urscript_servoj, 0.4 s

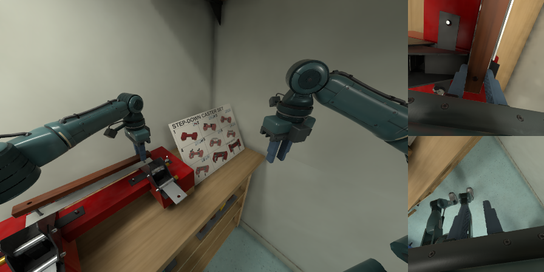R joints 91 69 -63 121 105 -113 55, 350 -299 270, 1 0 -100, 0 -100 0, 26. L joints 92 11 -84 50 86 -100 160, 593 105 173, -4 7 -100, 86 51 0, 29. Torso joints 427. Base. Head -15 31. Camera 116 -24 518, 83 -23 -52, -27 -96 0
servoj([1.5927, 1.2086, -1.1017, 2.1104, 1.8392, -1.9731, 0.9566]) # right
rq_move(196) # right
servoj([1.5983, 0.1852, -1.4730, 0.8773, 1.4980, -1.7384, 2.7984]) # left
rq_move(187) # left
set_torso([0.427])
set_base([0.000, 0.000, 0.0000])
set_head([-0.2694, 0.5415])

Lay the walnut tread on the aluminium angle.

servoj([1.5975, 0.1952, -1.4713, 0.8934, 1.4978, -1.7396, 2.8053]) # left
rq_move(252) # left
